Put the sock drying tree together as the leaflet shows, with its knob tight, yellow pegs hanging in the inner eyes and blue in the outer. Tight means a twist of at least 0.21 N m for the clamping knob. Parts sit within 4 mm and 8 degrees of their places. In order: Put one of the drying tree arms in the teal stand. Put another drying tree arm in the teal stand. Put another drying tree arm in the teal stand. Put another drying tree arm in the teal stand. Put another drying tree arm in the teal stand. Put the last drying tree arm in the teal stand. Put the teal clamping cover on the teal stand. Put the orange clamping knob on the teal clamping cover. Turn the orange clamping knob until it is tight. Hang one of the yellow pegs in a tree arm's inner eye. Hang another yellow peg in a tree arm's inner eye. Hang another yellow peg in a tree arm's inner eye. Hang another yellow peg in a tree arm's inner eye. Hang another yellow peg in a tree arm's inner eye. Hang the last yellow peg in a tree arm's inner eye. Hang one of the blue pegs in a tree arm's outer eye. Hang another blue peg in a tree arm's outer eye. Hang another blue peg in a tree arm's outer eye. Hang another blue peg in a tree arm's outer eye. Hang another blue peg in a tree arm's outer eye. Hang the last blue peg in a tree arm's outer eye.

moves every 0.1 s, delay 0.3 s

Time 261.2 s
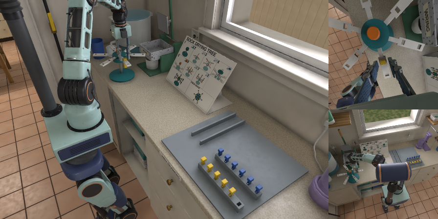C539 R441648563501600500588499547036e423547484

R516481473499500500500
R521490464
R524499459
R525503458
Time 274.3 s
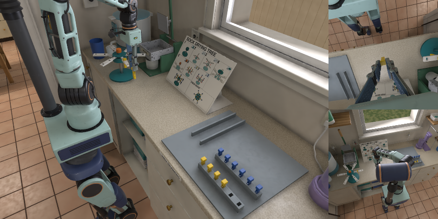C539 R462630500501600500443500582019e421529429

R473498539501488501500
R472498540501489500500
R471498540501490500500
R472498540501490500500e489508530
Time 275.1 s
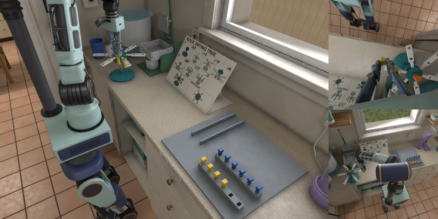C539 R436629538500600500416500555019e416533455

R478499531
R479500529
R483505523
R488512517
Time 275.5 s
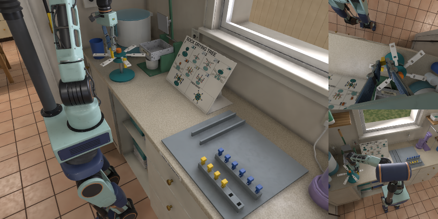C539 R425628554500600500415500553019e412538468

R492514511
R497512505
R499508501
R500505500
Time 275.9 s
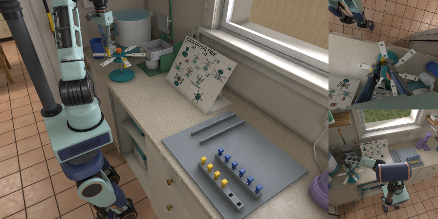C539 R418631564500600500415500553019e409543478

R500503500
R500502500
hold
hold
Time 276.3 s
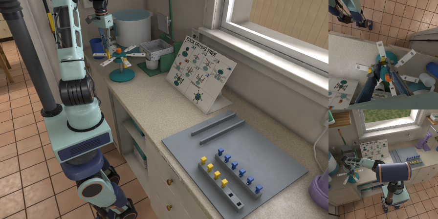C539 R417635565500600501415499553019e408544479

hold
R500502501
R500505501
R499505501
R499504500
R500503500
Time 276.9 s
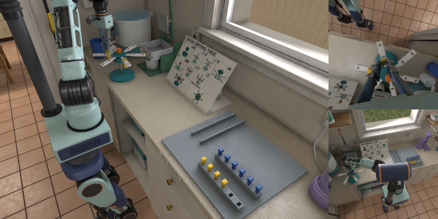C539 R417635565500600501415499553019e408544479

hold
hold
hold
R500501499
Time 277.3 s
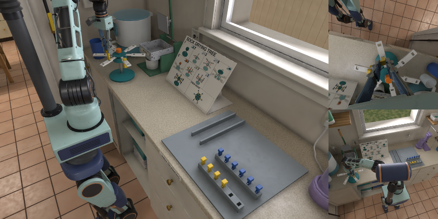C539 R417637565500600501415499553019e408545480

R500502500
R500503500
R500504500
R500504500
R500503500
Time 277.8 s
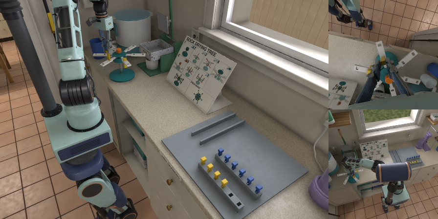C539 R417638565500600501415499553019e408545480

hold
R500501499
hold
hold
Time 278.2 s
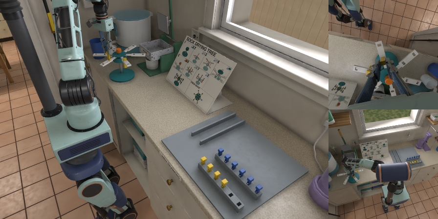C539 R417639565500600501415499553019e408545481

R500503500
R500507500
R500510500
R500511499
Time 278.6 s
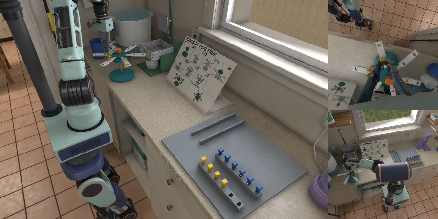C539 R417639565500600501415499553019e408545480

R500512499
R500513499
R500511500
R500509500
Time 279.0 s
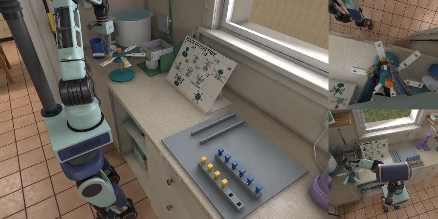C539 R418643565500600501415500553019e408546481

R500507500e496503504
R500505500
R500503499
hold
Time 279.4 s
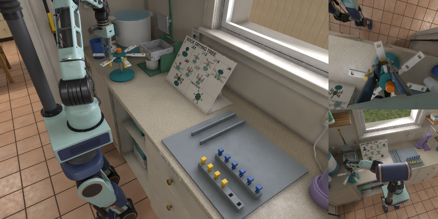C539 R418648565500600501415500553019e408547483

R500500500
R500500500499500500500
hold
hold
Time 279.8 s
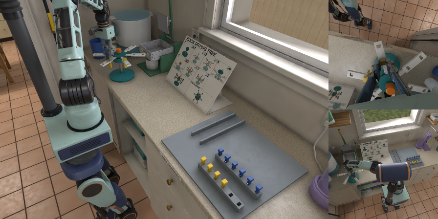C539 R418650565500600501415499553019e407547483

R500500499500500500517
hold
hold
hold
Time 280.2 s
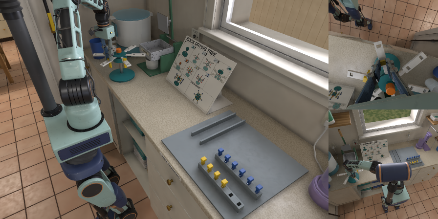C539 R418650565500600500415500553019e407548484

hold
hold
hold
hold
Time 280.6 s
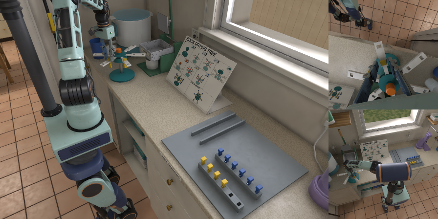C539 R418650564500600500415500553036e407547484

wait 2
R500493500
R500484500
R501477500
R503474497
R510475487
R517479475
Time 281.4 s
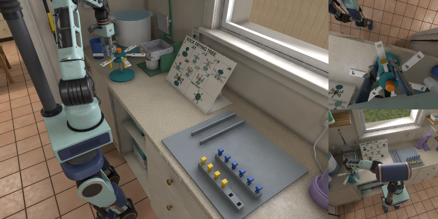C539 R418645564500600501415500553036e407547483

R524490466500504500500
R527499463500508500500
R528503462499510500500
R529504461499512500500
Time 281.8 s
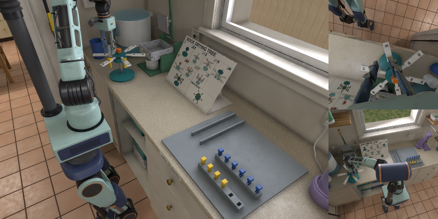C539 R423635557500600501415500553036e410541475

R529504460499513500500
R528504460500513500500
R528504460500514500500
R528504461499515500500
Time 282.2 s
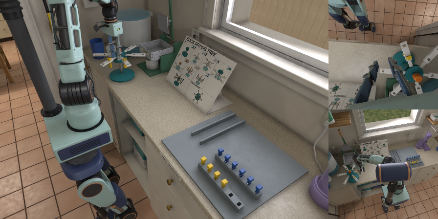C539 R435637540500600501425499567036e414535462

R528504462499515500500
R527504463499516499500
R527504462499517499500
R527504461499517500500
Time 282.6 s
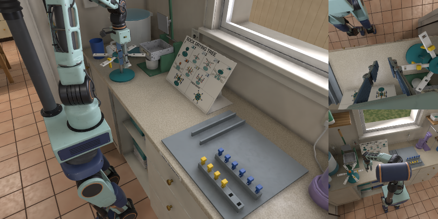C539 R448639522500600501442499581036e418531449

R528503461499517500500
R528503462499517499500
R527503463499517499500
R525503464499516500500
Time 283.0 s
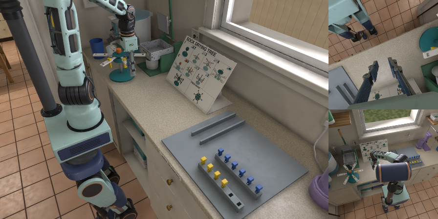C539 R459641505500600501464499593036e421529438

R525503464500516500500
R526504463500517500500e503501485
R527504463499517499500
R526504465499517499500
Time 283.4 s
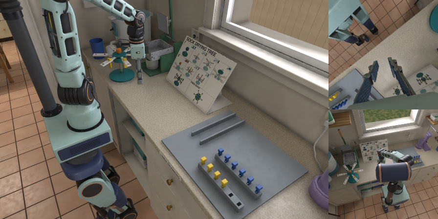C539 R471642488500600501489499599036e422529430

R526503464499517499500
R526503464499517500500
R527504463499517500500
R527504463499517499500
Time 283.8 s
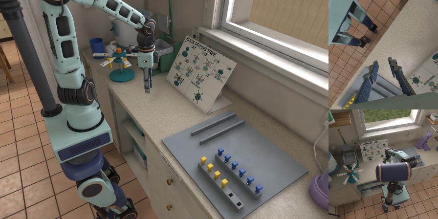C539 R482644472501600501515499599036e422529425

R527503462499517499500
R527503462499517499500
R528504462500516500500
R527504462500516500500
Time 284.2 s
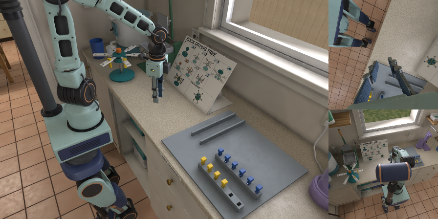C539 R493645455501600501540499591036e423529428

R528504462499516499500e523507534
R529504462499515499500
R529504461499514499500
R528504460499514499500
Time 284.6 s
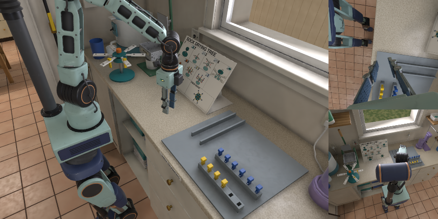C539 R505647438500600501562499578036e430530439

R527504462499513499500
R527504463499512500500
R528504462500511499500
R528503460500509499500
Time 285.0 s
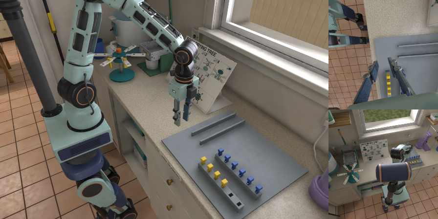C539 R517648420501600500578500563036e444535450

R528503460500505499500
R528504461499502499500
R527504461e533521485
R527504462e532523482
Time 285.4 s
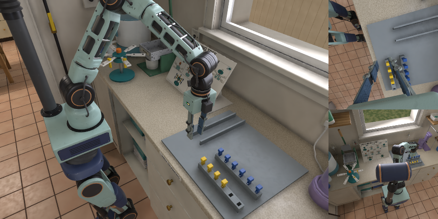C539 R529650403500600500586500550036e462543449

R528505462
R527507463
R525512465500500499500
R521519470
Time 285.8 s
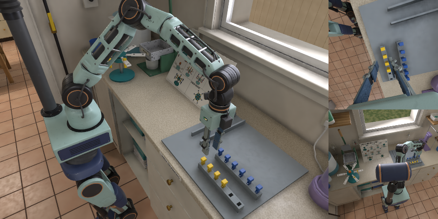C539 R541652385500600499587500550036e477553442

R514524479
R508525489
R504520497
R501514500
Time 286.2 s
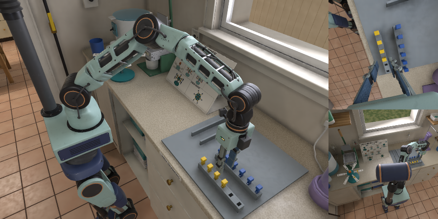C539 R551658371500600500587500550036e489564430

R500508500
R500505500
hold
R500501500
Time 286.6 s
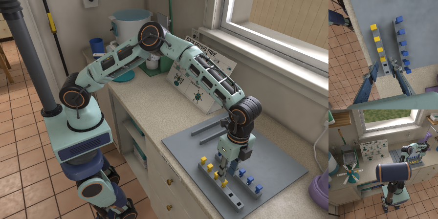C539 R553666369501600500587500550036e492569427

R500501500
hold
hold
hold
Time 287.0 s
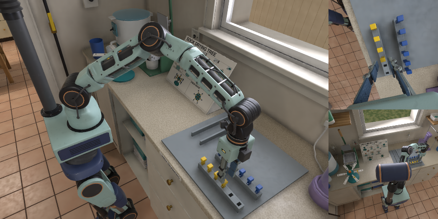C539 R553667369501600500587499550036e492570427

R500503500
R500507499
R499510499
R499510500
R500509500
